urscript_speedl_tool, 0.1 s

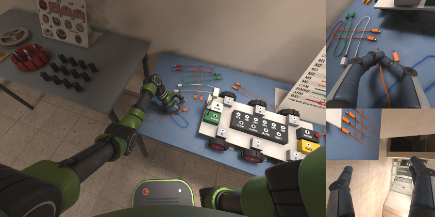R 683 655 13, 93 37 5, 37 -93 2, 126, tips 0 -75 146, 12 74 147, -12 74 147. L 110 792 503, 72 64 27, 6 32 -94, 0, tips 0 9 144, 12 0 143, -12 -14 147. Base. Head -1 60. Camera 1647, 0 87 50, 100 0 0

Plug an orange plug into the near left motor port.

speedl(in_tool([0.000, 0.000, 0.000, 0.00, 0.00, 0.00]), a=5) # right
rq_move(0) # right
set_thumb([0.000, 0.000, 0.000]) # right
set_index([0.000, 0.000, 0.000]) # right
set_middle([0.000, 0.000, 0.000]) # right
speedl(in_tool([0.053, -0.021, -0.035, 0.05, 0.14, 0.05]), a=5) # left
rq_move(255) # left
set_thumb([0.000, 0.000, 0.000]) # left
set_index([0.000, 0.000, 0.000]) # left
set_middle([0.000, 0.000, 0.000]) # left
set_base([0.000, 0.000, 0.00])
set_head([0.00, 0.00])
